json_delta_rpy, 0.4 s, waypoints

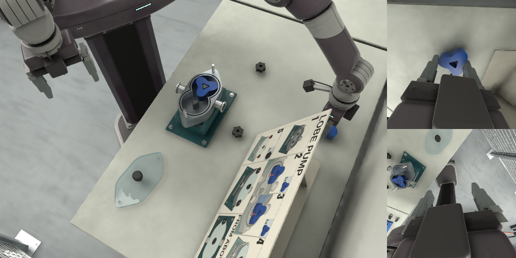R 318 -146 333, 0 0 -100, 0 -100 0, 94. L 523 450 36, 0 0 -100, 50 -87 0, 61. Base. Camera 852 -23 943, -46 11 -88, 38 92 -8

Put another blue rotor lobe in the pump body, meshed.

{"right": {"position": {"x": -0.1, "y": -0.1, "z": 0.0}, "rotation": {"roll": 0.1, "pitch": -0.1, "yaw": 0.0}}, "left": {"position": {"x": -12.1, "y": -11.2, "z": 69.5}, "rotation": {"roll": 0.0, "pitch": 0.1, "yaw": 0.0}, "grip": 0.55}, "base": {"forward": 0.1, "left": 0.1, "turn_left": 0.0}}
